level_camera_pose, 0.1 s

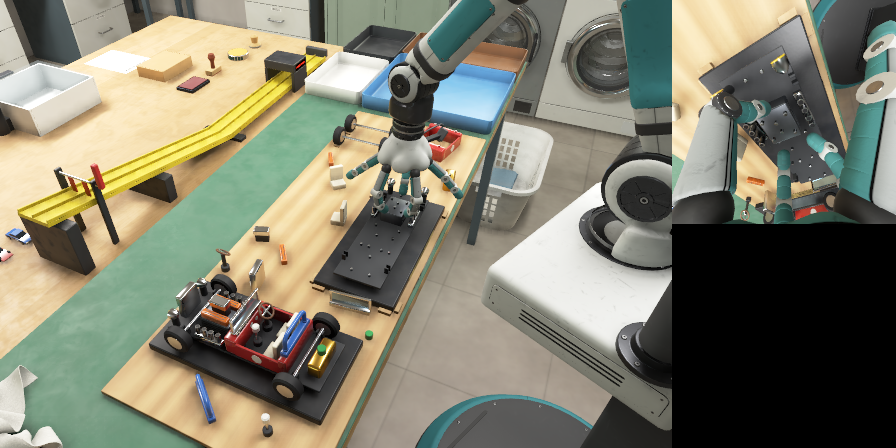R 127 642 828, -3 100 -5, -28 -6 -96, 62, tips 0 -38 146, 112 -36 130, 23 31 146, -24 33 146, -113 -37 129. Base. Camera 730, 0 65 76, 100 0 0
R532661457497600495472494404062t500500500i500500500m500500500r500500500l500500500 B500500500

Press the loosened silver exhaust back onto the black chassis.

R533659457497600495472494404064t500498501i501500500m501501501r500500501l501500501
